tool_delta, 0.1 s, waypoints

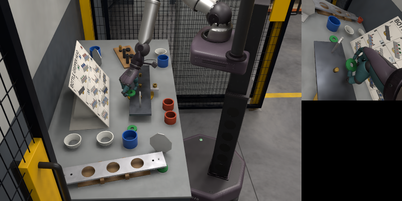R -100 945 1206, 0 100 0, -64 0 -77, 27, tips 16 18 107, 17 75 107, 6 45 65, -10 42 58, -22 41 52. Base. Camera 1033, 0 63 77, 100 0 0

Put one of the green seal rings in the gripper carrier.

R534473500500500513486t500503499i501496499m500500500r500500500l500500500
